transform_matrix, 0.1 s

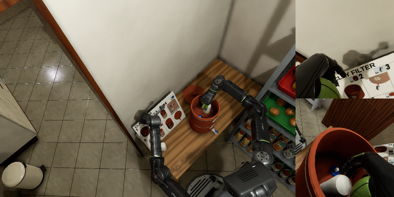R 497 -371 278, 0 0 -100, -8 100 0, 47, tips 13 15 124, 24 77 125, 7 77 125, -9 40 61, -21 40 55. L 680 24 369, -3 -14 -99, -98 -19 6, 30, tips 15 -16 124, 15 -77 125, 7 -44 74, -10 -40 66, -21 -39 59. Base. Camera 194 260 1645, 42 -23 -88, -67 -74 -13
right matrix: -0.997 -0.076 -0.005 0.497 -0.076 0.997 0.003 -0.371 0.005 0.004 -1.000 0.278; gripper: 0.047; thumb: 0.013 0.015 0.124; index: 0.024 0.077 0.125; middle: 0.007 0.077 0.125; ring: -0.009 0.040 0.061; little: -0.021 0.040 0.055
left matrix: 0.193 -0.981 -0.029 0.680 -0.972 -0.187 -0.142 0.024 0.133 0.055 -0.990 0.369; gripper: 0.030; thumb: 0.015 -0.016 0.124; index: 0.015 -0.077 0.125; middle: 0.007 -0.044 0.074; ring: -0.010 -0.040 0.066; little: -0.021 -0.039 0.059
base: 0.000 0.000 0.000

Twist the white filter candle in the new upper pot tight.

right matrix: -0.928 -0.372 -0.006 0.497 -0.372 0.928 0.003 -0.372 0.005 0.005 -1.000 0.277; gripper: 0.048; thumb: 0.015 0.016 0.124; index: 0.024 0.072 0.125; middle: 0.007 0.073 0.125; ring: -0.010 0.040 0.066; little: -0.021 0.039 0.060
left matrix: 0.193 -0.981 -0.028 0.679 -0.972 -0.187 -0.141 0.024 0.133 0.055 -0.990 0.370; gripper: 0.029; index: 0.015 -0.078 0.125; ring: -0.010 -0.041 0.065; little: -0.022 -0.039 0.059
